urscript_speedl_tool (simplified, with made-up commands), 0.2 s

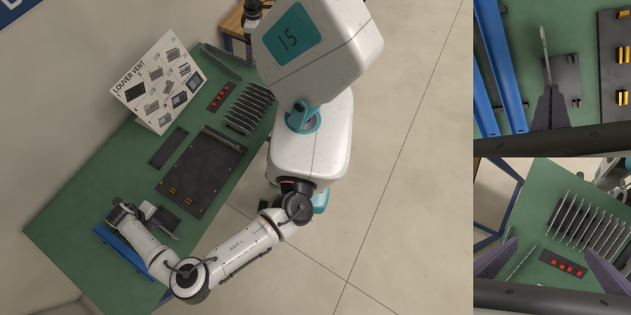R 24 687 785, 0 100 0, -25 0 -97, 128. L -393 882 82, 0 100 0, 55 0 84, 2. Base. Camera 929, -7 92 38, 100 7 0

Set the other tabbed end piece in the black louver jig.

right: speedl(in_tool([0.000, 0.000, 0.000, 0.00, 0.00, 0.00]), a=5)
right: rq_move(0)
left: speedl(in_tool([0.000, 0.126, -0.122, 0.00, 0.00, 0.00]), a=5)
left: rq_move(255)
set_base([0.000, 0.000, 0.00])
